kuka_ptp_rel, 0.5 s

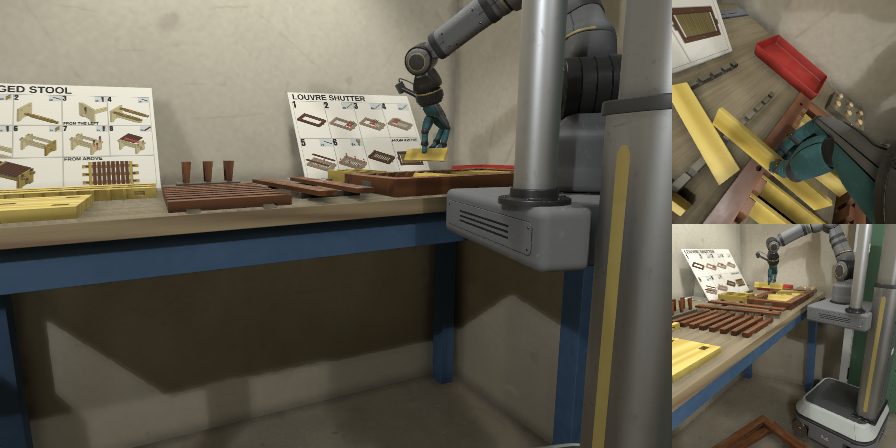R joints 24 25 56 104 -47 68 131, 470 118 887, 8 31 -95, 23 -93 -29, 1, tips 13 32 105, 18 46 106, 3 46 106. Torso joints 455. Base. Camera -605 500 893, 98 -13 -17, -14 -99 -2

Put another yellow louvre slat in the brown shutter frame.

PTP_REL {A1 28.00, A2 -26.88, A3 6.72, A4 17.65, A5 39.36, A6 -15.43, A7 -37.46}
GRIP(0.0)
SET_index({index_x 0.1, index_y -1.3, index_z -0.7})
